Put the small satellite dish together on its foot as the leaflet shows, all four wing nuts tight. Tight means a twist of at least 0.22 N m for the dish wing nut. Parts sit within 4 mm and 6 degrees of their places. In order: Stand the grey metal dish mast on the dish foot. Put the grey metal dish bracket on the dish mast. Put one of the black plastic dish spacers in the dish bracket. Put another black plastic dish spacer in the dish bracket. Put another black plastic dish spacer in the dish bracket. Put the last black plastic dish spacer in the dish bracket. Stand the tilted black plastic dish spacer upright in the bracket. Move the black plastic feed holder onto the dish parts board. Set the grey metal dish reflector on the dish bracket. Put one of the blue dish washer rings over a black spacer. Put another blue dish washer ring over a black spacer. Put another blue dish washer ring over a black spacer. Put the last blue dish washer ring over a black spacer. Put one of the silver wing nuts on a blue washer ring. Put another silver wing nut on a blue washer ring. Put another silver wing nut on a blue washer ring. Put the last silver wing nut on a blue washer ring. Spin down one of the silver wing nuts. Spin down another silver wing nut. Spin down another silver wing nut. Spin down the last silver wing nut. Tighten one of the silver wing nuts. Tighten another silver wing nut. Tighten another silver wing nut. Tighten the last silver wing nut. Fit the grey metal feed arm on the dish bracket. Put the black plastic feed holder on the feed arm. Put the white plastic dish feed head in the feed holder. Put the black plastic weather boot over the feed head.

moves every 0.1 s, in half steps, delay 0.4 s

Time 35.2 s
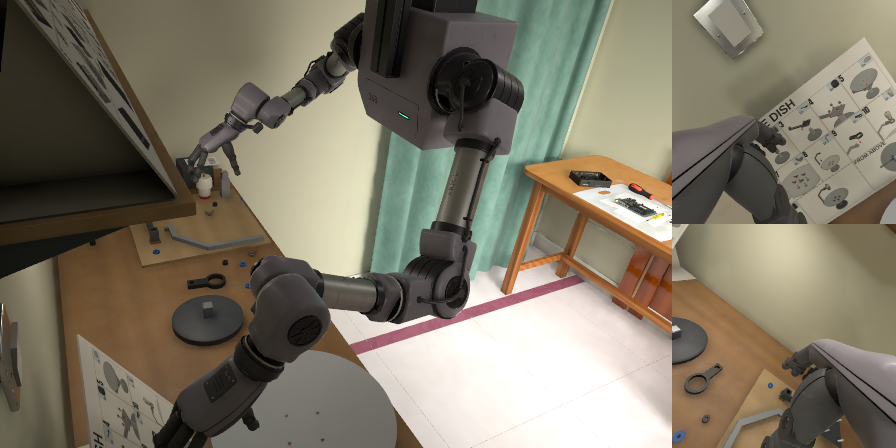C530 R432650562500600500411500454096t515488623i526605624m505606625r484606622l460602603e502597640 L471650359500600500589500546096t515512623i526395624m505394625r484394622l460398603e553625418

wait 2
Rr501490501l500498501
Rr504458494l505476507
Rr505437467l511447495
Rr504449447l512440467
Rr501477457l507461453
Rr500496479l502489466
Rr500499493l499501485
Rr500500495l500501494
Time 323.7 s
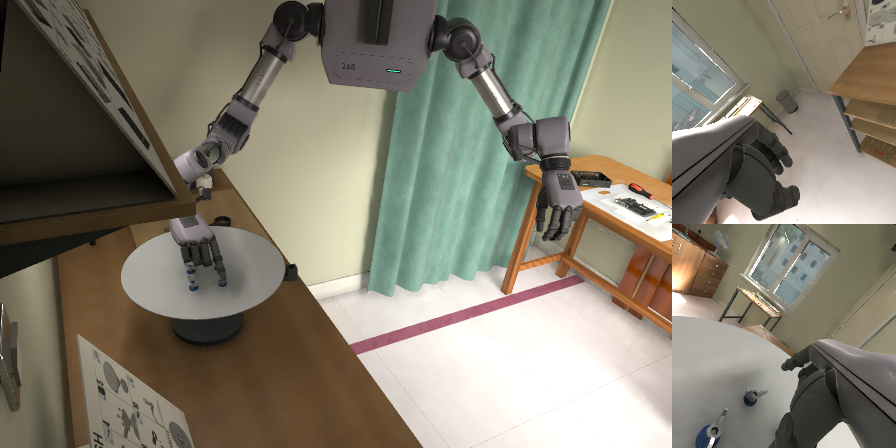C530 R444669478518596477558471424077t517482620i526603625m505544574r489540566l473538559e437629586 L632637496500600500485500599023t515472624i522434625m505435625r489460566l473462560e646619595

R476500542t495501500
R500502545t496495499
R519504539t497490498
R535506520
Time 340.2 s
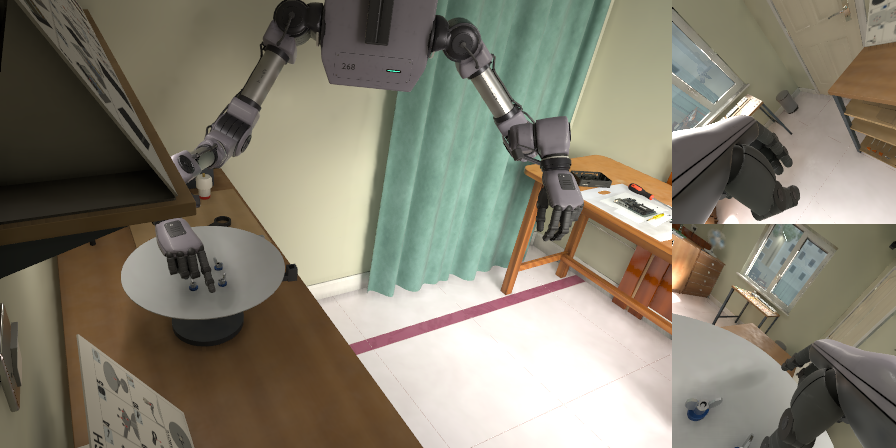C530 R440668465518596477558471424071t515488623i526603625m505544574r489540566l473538559e441624569 L632637496500600500485500599023t515472624i522434625m505435625r489460566l473462560e646619595

R536502511
R542502486
R537500465
R518498453t502503501
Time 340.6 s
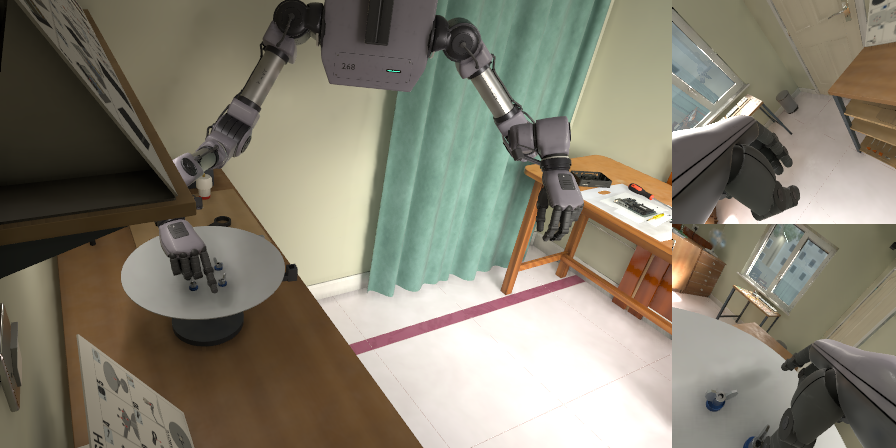C530 R442670469518596476558471424070t514488623i526603625m505544574r489540566l473538559e441626573 L632637496500600500485500599023t515472624i522434625m505435625r489460566l473462560e646619595

R496496454t502506502
R474496467t500508503
R458498486
R452498514t496504501
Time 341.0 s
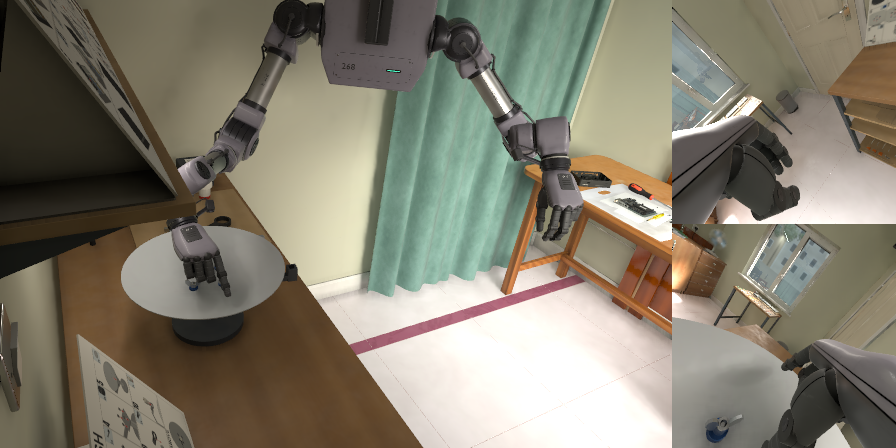C530 R449670465518596477558471424076t515483621i526603625m505544574r489540566l473538559e446628571 L632637496500600500485500599023t515472624i522434625m505435625r489460566l473462560e646619595

R461500535
R484502543t497496498
R504502540t498491497
R510490525t499489497
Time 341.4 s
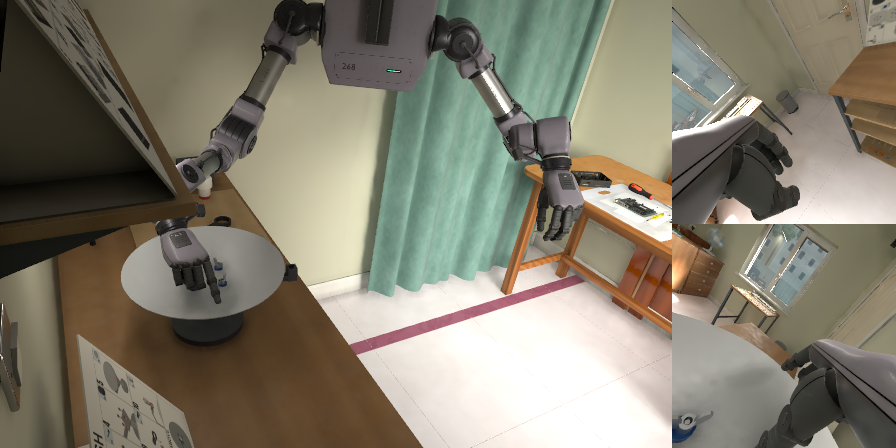C530 R443670460518595476558470424065t518493625i526603625m505544574r489540566l473538559e445623564 L633637496500600500485500599023t515472624i522434625m505435625r489460566l473462560e646619595

R505478508t502487497
R501478485t504487497
R501484468t503495499
R502490473t501501501
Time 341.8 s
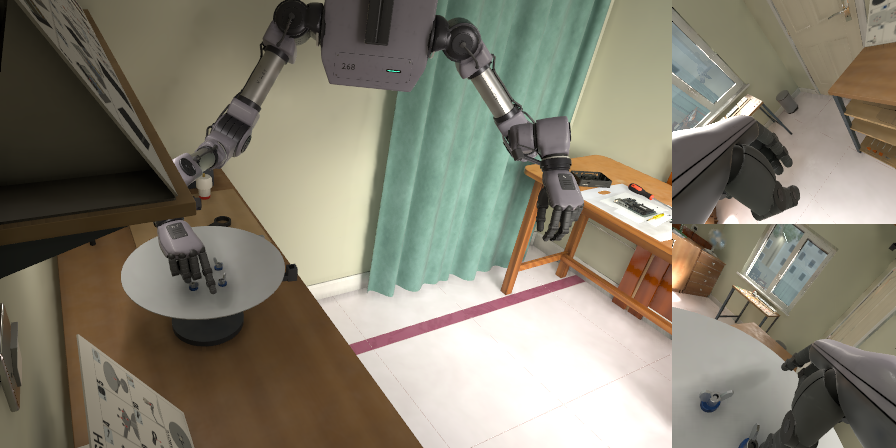C530 R441669467518595476558470424062t511497624i526603625m505544574r489540566l473538559e441625572 L632637496500600500485500599023t515472624i522434625m505435625r489460566l473462560e646619595

R502498490
Rt500503501
hold
hold
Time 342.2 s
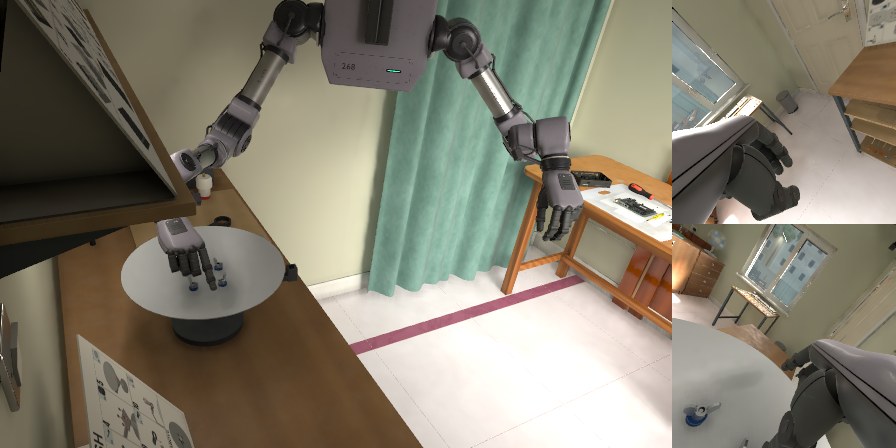C530 R442665463518595476558470424074t515484622i526603625m505544574r489540566l473538559e441624569 L632637496500600500485500599023t515472624i522434625m505435625r489460566l473462560e646619595

hold
hold
hold
hold
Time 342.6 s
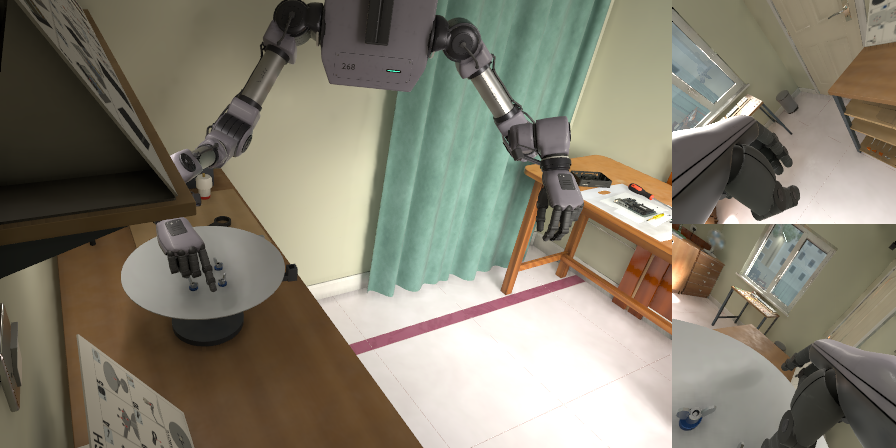C530 R442665463518596476558470424071t515487623i526603625m505544574r489540566l473538559e442624568 L632637496500600500485500599023t515472624i522434625m505435625r489460566l473462560e646619595

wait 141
R509494521510498508500t500507501i500499500
R522492544520498516500t500510502i500495501
R533506559525498520500t500512501i499492500
R538520563526496521500t500511500i499493499
R532522551522498517500t500511500
R523516534515498512500t500511500i500495499
R512510519t500511500i499493500
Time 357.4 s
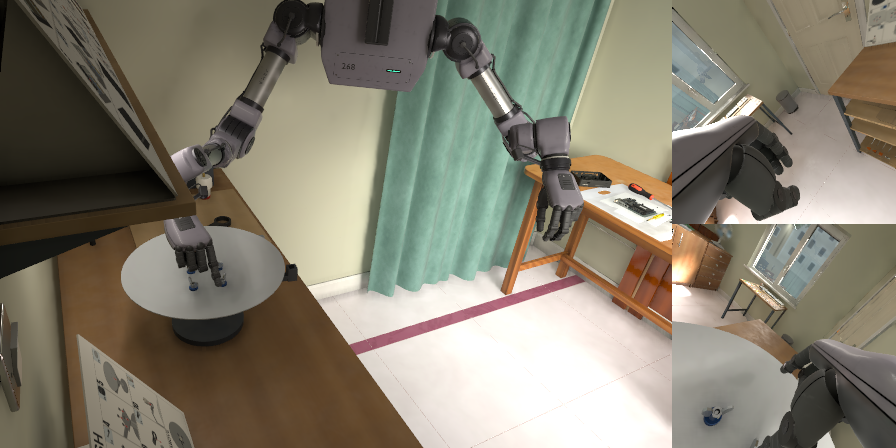C530 R444664470511598486561482423060t515495624i525597627m505544574r489540566l473538559e443626570 L632637496500600500485500599023t515472624i522434625m505435625r489460566l473462560e646619595

R504504506504500501500t500512500i499490500
Rt500511500i499489500
Rt500509500i499489500
Rt500507500i499489500
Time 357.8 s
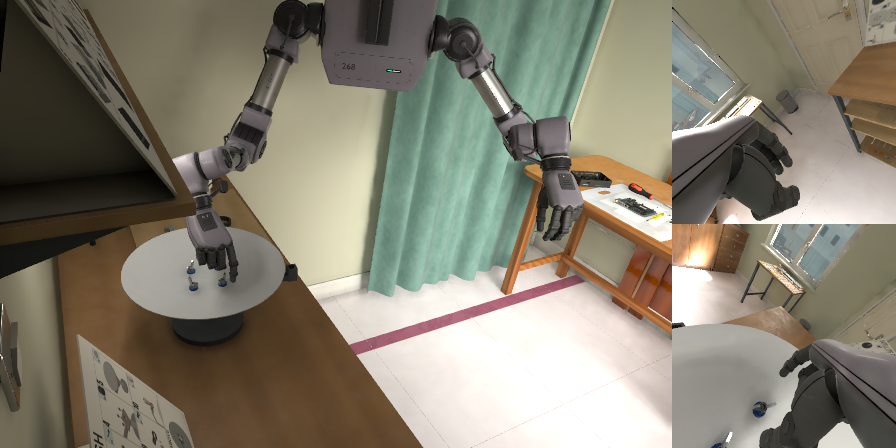C530 R450668480500600499563499422040t515510624i524588626m505544574r489540566l473538559e451631575 L633637496500600500485500599023t515472624i522434625m505435625r489460566l473462560e646619595

Rt500507500i499489500
Rt500508500i499489500
Rt500503500i500494500
Rt500504500i500494500
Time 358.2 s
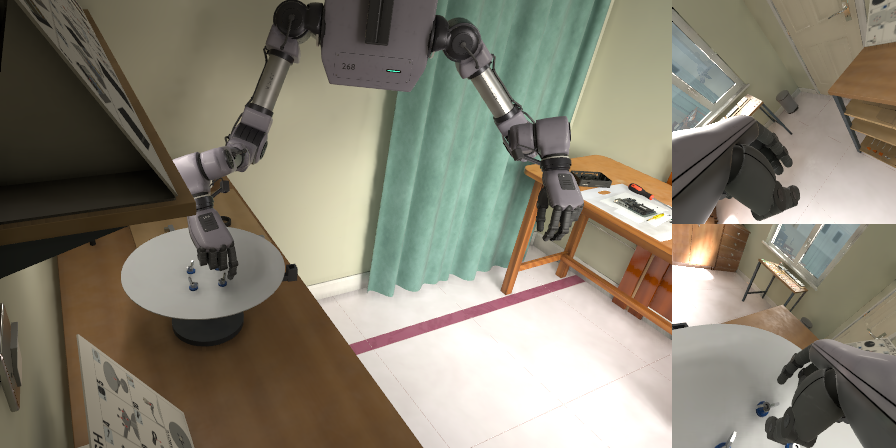C530 R450668480500600500563500422024t515521624i523576626m505544574r489540566l473538559e451631575 L632637496500600500485500599023t515472624i522434625m505435625r489460566l473462560e646619595

Rt500501499i500497499
Rt500506498i499493498m500500499r500500499l500500499
Rt500501500i500499500m500500501r500500501l500499500
Rt500501500i500499500m500500501r500499500l500499500
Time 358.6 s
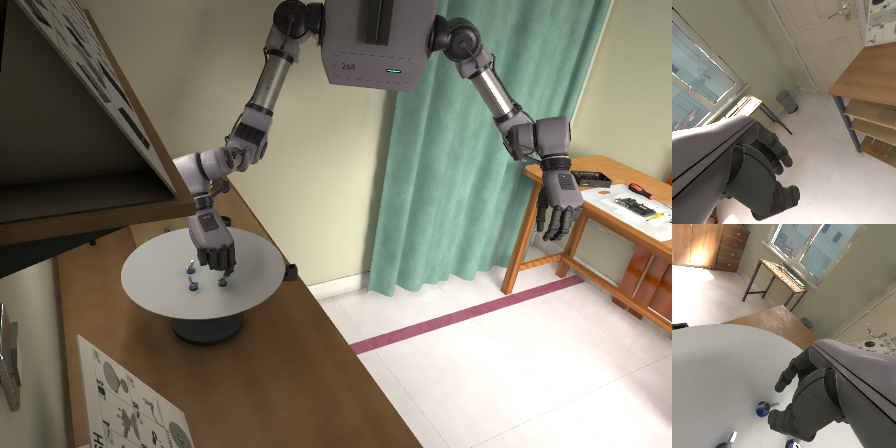C530 R450668480500600500563500422011t515528625i522565626m505544574r489540566l473538559e451631575 L632637496500600500485500599023t515472624i522434625m505435625r489460566l473462560e646619595

R501504503500502500500t501504499i500496499m500500498r500500498l500500499
R500510504500506500500t500499500i500501500m500500499r500501500l500501500
R500516504500508500500t500499500i500501500m500500501r500500501
R501518503500508500500t500502500i500498500m500500499r500500499l500500499
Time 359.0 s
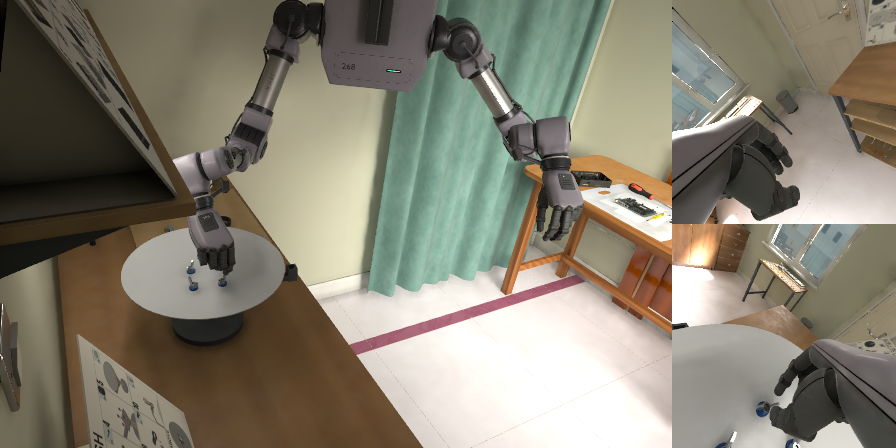C530 R450668480500600500563500422006t515531624i522560625m505543574r489540566l473537559e451631575 L632637496500600500485500599023t515472624i522434625m505435625r489460566l473462560e646619595

R500520500500510500500t500507499i499493498m500500497r500500497l500500497
R500520500500512500500t500498501i500502501m500500501r500500501l500500501
R500514500500538500500t499499501i500502501m500500502r500500502l500500502
R499506502499570502500t500499501i500502501l500500502
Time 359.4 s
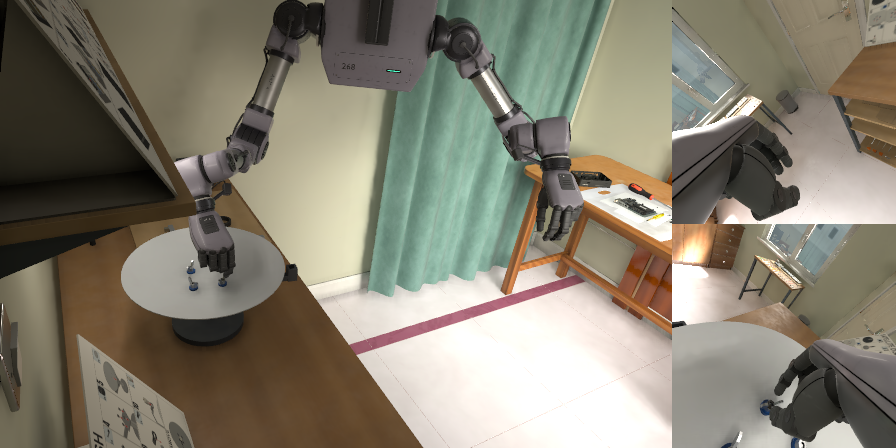C530 R451671481500600500559500420005t515531623i522560625m505543574r489540566l473538559e452632576 L632637496500600500485500599023t515472624i522434625m505435625r489460566l473462560e646619595

R500502504499586502500t500506498i499494498m500500498r500500498l500500499
R499500502499586502500t500501500i500501500m500500501r500500501l500500501
R499498502499588502500t501502499i500498499m500500501r500499500l500500499
R499498504499590502500t502506499i500495499m500500498r500500498l500500498
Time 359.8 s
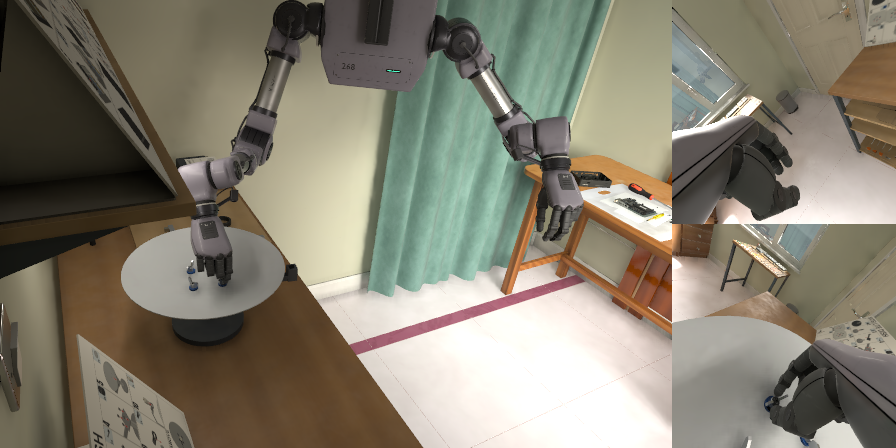C530 R450674481500600501540500408004t515533624i521559625m505543574r489540566l473538559e455634579 L632637496500600500485500599023t515472624i522434625m505435625r489460566l473462560e646619595

R497500503499588502500
R497500501499588502500r500500497l500500497
R499500502501588503500m500500497r500500497
R499500504501588503500t502503499i500497499m500500497l500500498
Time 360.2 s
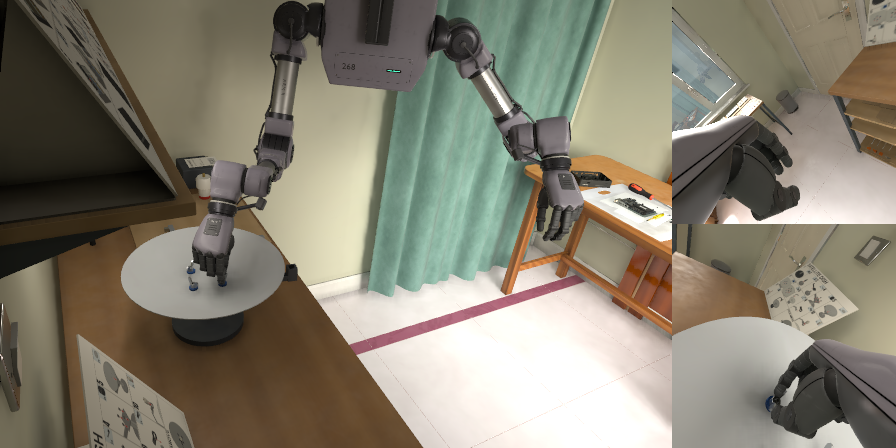C530 R451674482501600500476501403002t514534624i521559625m505543574r489540566l473538559e470638583 L633637496500600500485500599023t515472624i522434625m505435625r489460566l473462560e646619595

R499500504501588503500m500500497r500501498l500501499
R498500506502590501500
R498498506502590501500
R498498506502590501500t503505500i500496499
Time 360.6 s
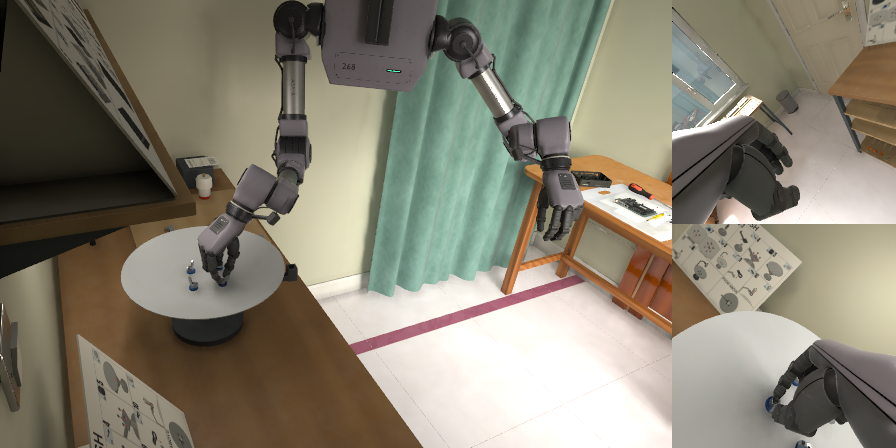C530 R451674482501600500422500438000t513535624i521557625m505544570r489540561l473538556e483637578 L633637496500600500485500599023t515472624i522434625m505435625r489460566l473462560e646619595

R500500506502590501500t504506499i500495498
R499500508502586501500m500501499r500501499l500501499
R499500508502570501500
R499498508503548499500t506504499i500497499m500500499l500500499
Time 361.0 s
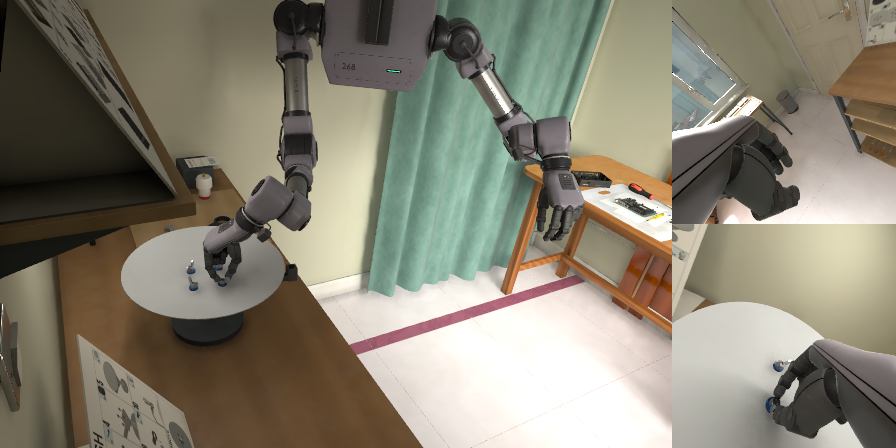C530 R451674482500600499400500498001t511535624i521557625m505544568r489541560l473538555e487630566 L633637496500600500485500599023t515472624i522434625m505435625r489460566l473462560e646619595

R501498509503534499500t507503500i500499500m500500501r500500501l500499500
R500502504500494500500t507503500m500499502r500499502l500499501
Rl500499502
Rm500500502
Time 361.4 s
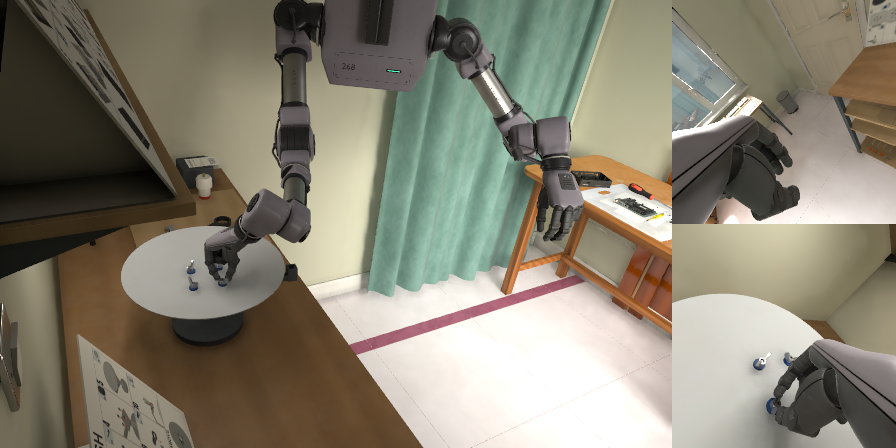C530 R451674481499600499413500550001t508535624i521556625m505544567r488542559l472539554e485620551 L632637495500600500485500599023t515472624i522434625m505435625r489460566l473462560e646619595

Rr500500501
hold
R499502502503496499500
R499502502503468497500t505502500i500501500m500500501r500500501l500500501
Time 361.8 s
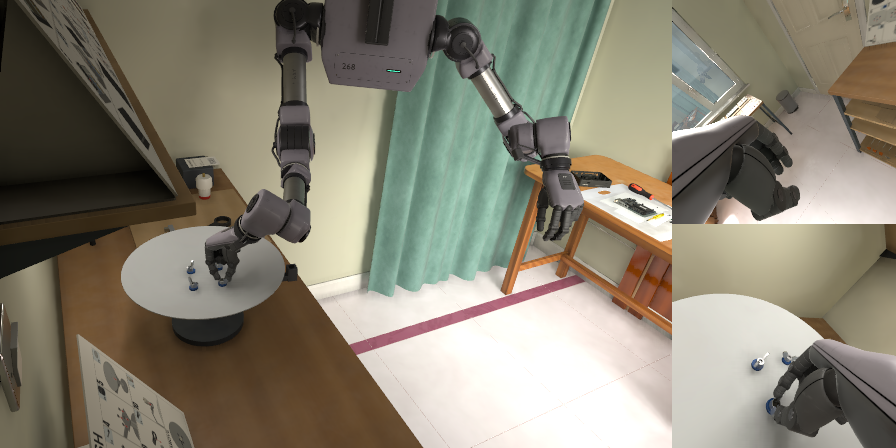C530 R451674482499600498413500550000t510535624i521556625m505543569r489541561l473538555e485619550 L632637496500600500485500599023t515472624i522434625m505435625r489460566l473462560e646619595

R499498502503440497500t505499500i500503500m500500503r500499503l500500503
R497488503503434497500t505497500i501505500m500500504r500499504l500500504
R496476500501440498500t503497500
R491468501499442497500i500503500m500500502
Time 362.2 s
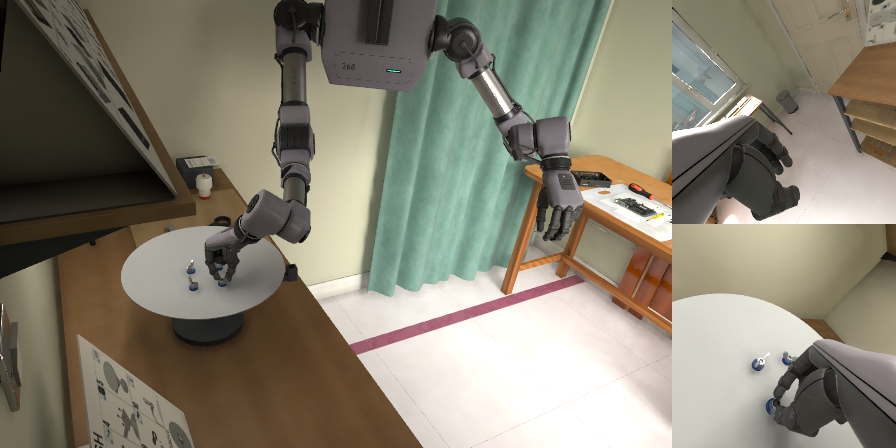C530 R451674481499600500409500541001t510535624i521557625m505544570r489541562l473538556e486621552 L632637496500600500485500599023t515472624i522434625m505435625r489460566l473462560e646619595

R485470505501436496500
R475478510502418494500
R470486512500402496500
R467490515499394497500i500499500
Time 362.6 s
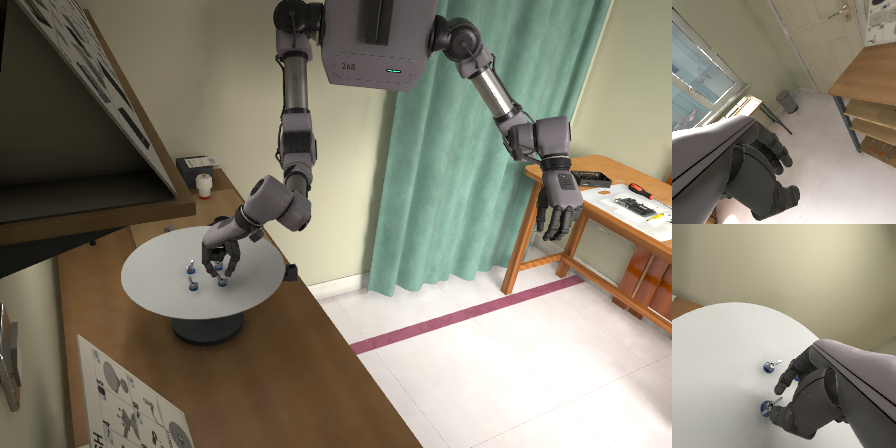C530 R450671482501600501400501502006t515532624i522561625m505544574r489540566l473538560e487627561 L632637496500600500485500599023t515472624i522434625m505435625r489460566l473462560e646619595

R467494515499394497500
R465494513497392497500
R465496513497394497500
R467500513497396497500
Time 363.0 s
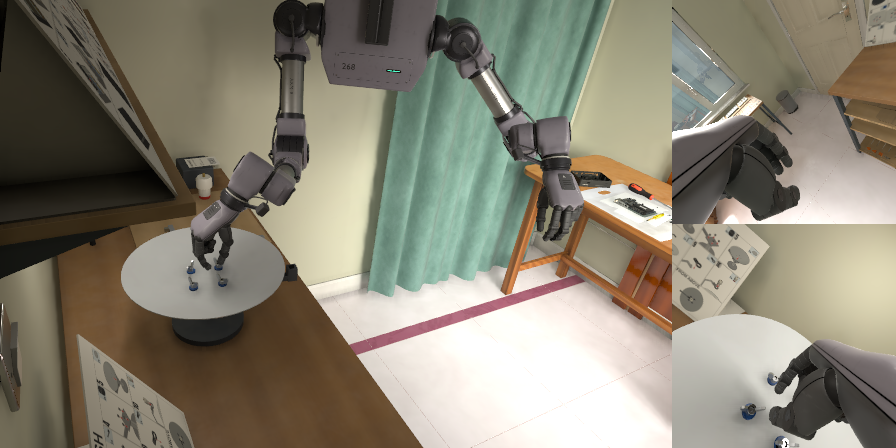C530 R445666484503600503419504442007t515532624i522562625m505544574r489540566l473538560e481635573 L632637496500600500485500599023t515472624i522434625m505435625r489460566l473462560e646619595

R467502513499394497500
R469506514499398497500
R470508512498402495500
R476510512496424494500
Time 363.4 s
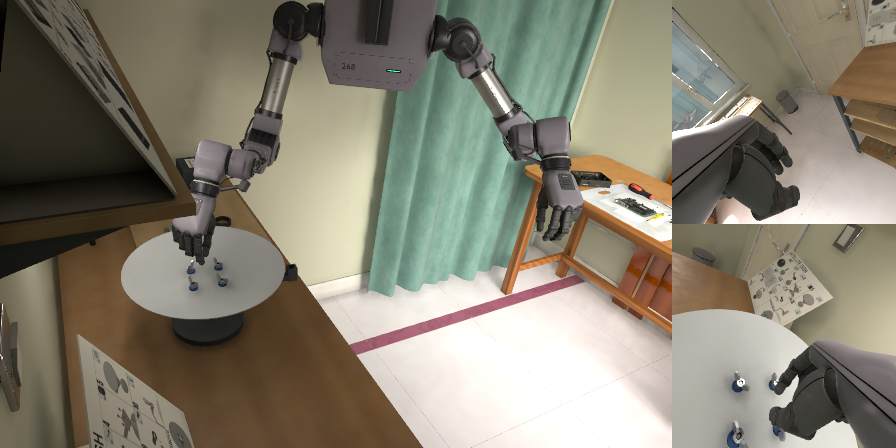C530 R438666487500600504485504401006t515531624i522561625m505544574r489540566l473538560e459637585 L632637496500600500485500599023t515472624i522434625m505435625r489460566l473462560e646619595

R484508509496446494500
R492508505500472496500
hold
hold
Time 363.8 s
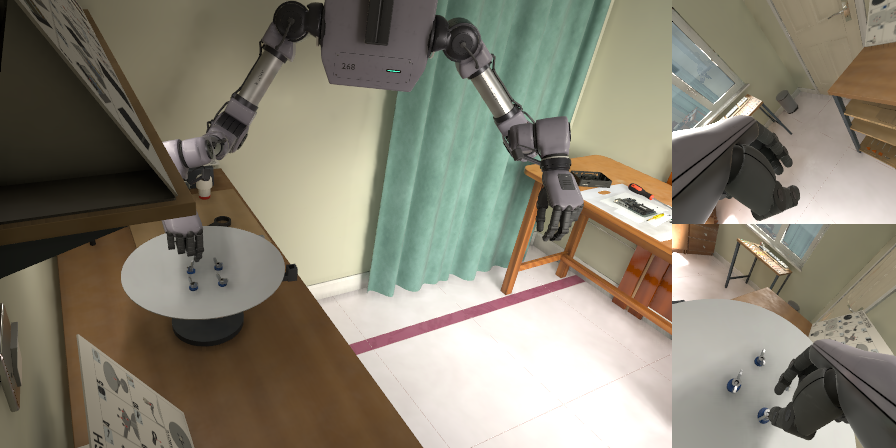C530 R432667490498600502555502417006t515531624i522561625m505544574r489540566l473538560e436629587 L632637496500600500485500599023t515472624i522434625m505435625r489460566l473462560e646619595

hold
R501506498500504500500
R501512496500506500500
R503518499500508500500
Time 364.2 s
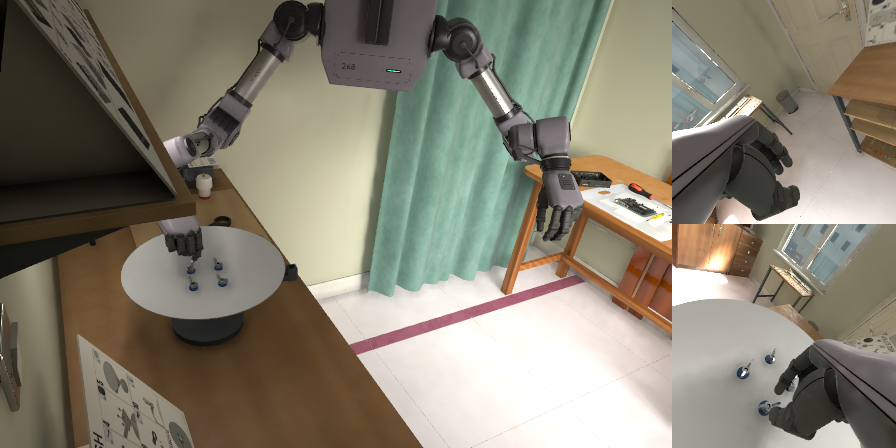C530 R430668491500600500569500428006t515531624i522561625m505544574r489540566l473538560e431625584 L632637496500600500485500599023t515472624i522434625m505435625r489460566l473462560e646619595

R500520500500510500500
R500522500500508500500
R500522500500514500500t500501500
R500514500500540500500i500501500
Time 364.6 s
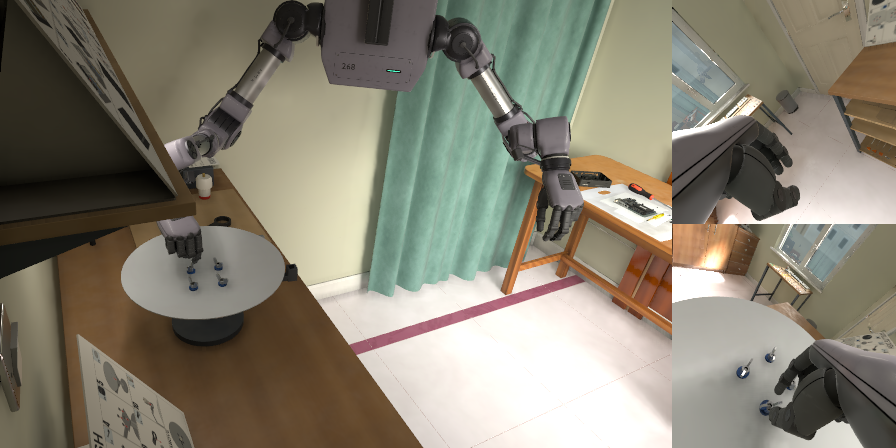C530 R430670491500600501567500426006t515531624i522561625m505544574r489540566l473538560e432626584 L632637496500600500485500599023t515472624i522434625m505435625r489460566l473462560e646619595

R499506502500568500500t500505499i500496499m500500499r500500499l500500499
R499500504499582502500t500501500i500500501m500499500r500500501l500499500
R499498502499584502500i500499500r500500501
R499498502499584502500t500502499i500498499r500500499l500500499
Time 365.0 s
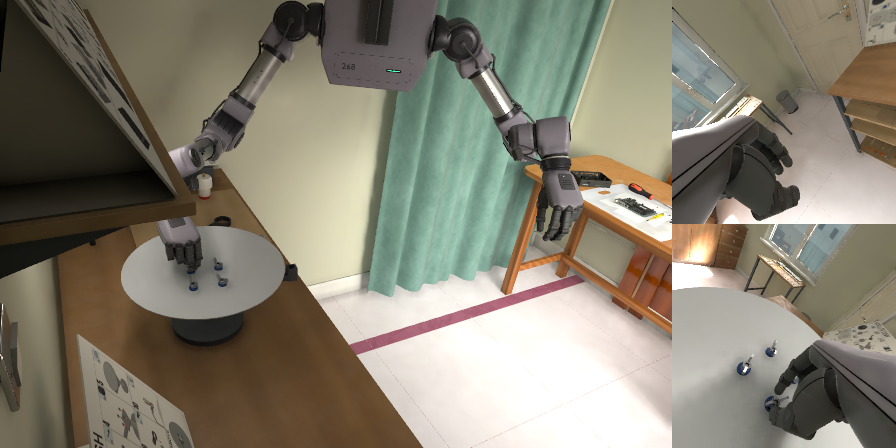C530 R430674490501600501558500419006t515532624i522561625m505544574r489540566l473538560e434627585 L632637496500600500485500599023t515472624i522434625m505435625r489460566l473462560e646619595

R499500502499586502500t501508498i499492497m500500497r500500497l500500497
R499500502501586503500t502509498
R497498501501586503500m500500497r500500497l500500497
R497498501501584503500m500500497r500500497
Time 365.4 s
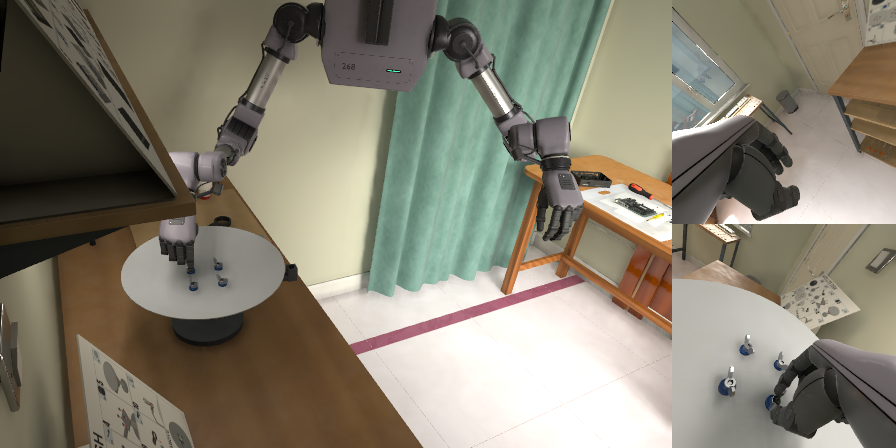C530 R430675491501600501503501400004t514533624i522561625m505543574r489540567l473537560e442634593 L632637496500600500485500599023t515472624i522434625m505435625r489460566l473462560e646619595

R497498503501584503500t503505499i500495499m500500497l500500498
R499498504501584503500t503506498i499494498m500500497r500500497l500500498
R499498504501584503500t503507498m500500497l500501498
R498500506501584503500i500493498m500500497r500501497l500501498
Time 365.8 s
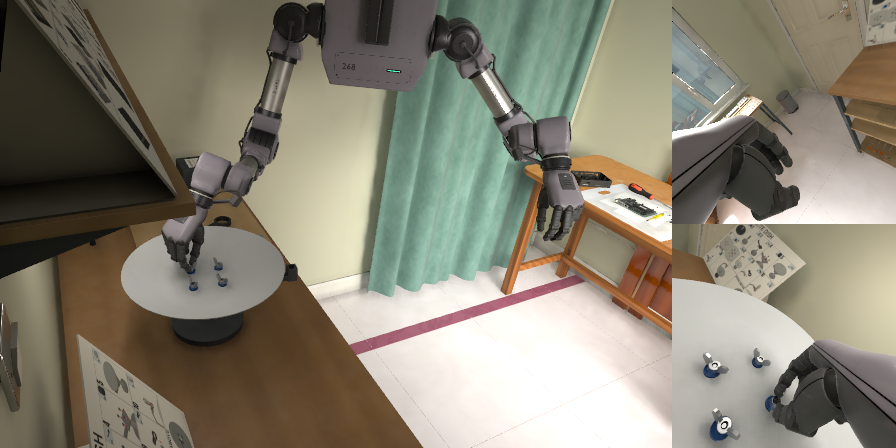C530 R430675491501600500443501418000t513536624i521559625m505543571r489540563l473537556e458638591 L633637496500600500485500599023t515472624i522434625m505435625r489460566l473462560e646619595

R498500506503582503500m500500497r500501497l500501498
R498498506504562501500
R497500507502542501500m500501498r500501498l500501499
R497500507502530501500
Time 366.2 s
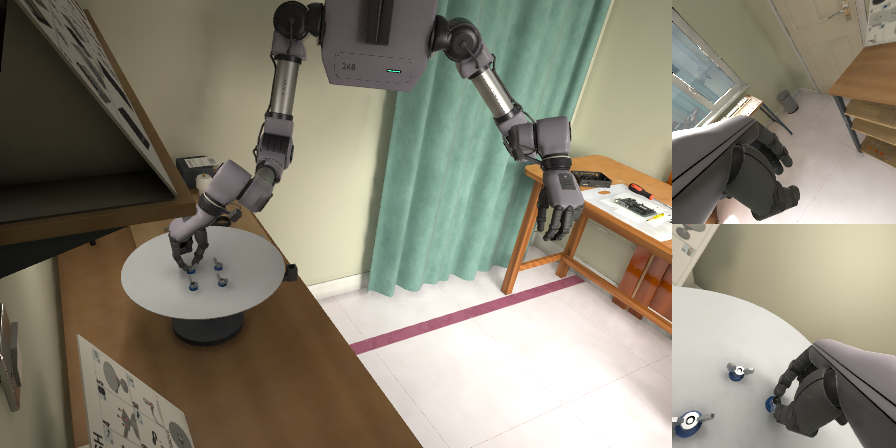C530 R431675491501600500406501467000t511536623i521559625m505543567r489540559l473538554e470638581 L633637496500600500485500599023t515472624i522434625m505435625r489460566l473462560e646619595

R497500507502530501500
R497500507503530499500t506507499m500501499r500501500l500501499
R499500508503530499500
R499500508502530501500
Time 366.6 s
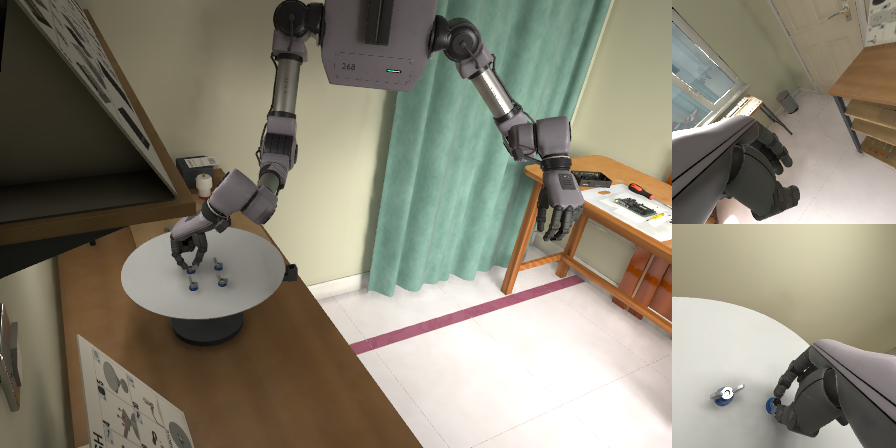C530 R431674491500600500400500509000t510537623i521558625m505544564r488542556l472539552e473633569 L632637496500600500485500599023t515472624i522434625m505435625r489460566l473462560e646619595

R499500508502530501500t506503500
R501500509503528499500t506500500i500497499m500500502r500500501l500500501
R499502504500490500500m500499503r500499502l500499502
Rm500499503r500499503l500499503
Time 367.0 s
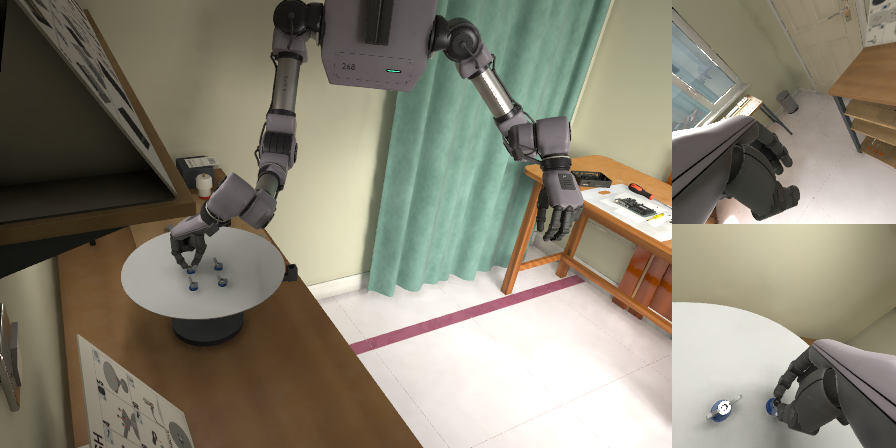C530 R430674491500600499404501528000t509539623i521557625m505545563r488543556l472540551e473631565 L632637495500600500485500599023t515472624i522434625m505435625r489460566l473462560e646619595

Rm500499503
Rr500500502
hold
R502500501502486501500t505500501i500498500m500500501l500499501
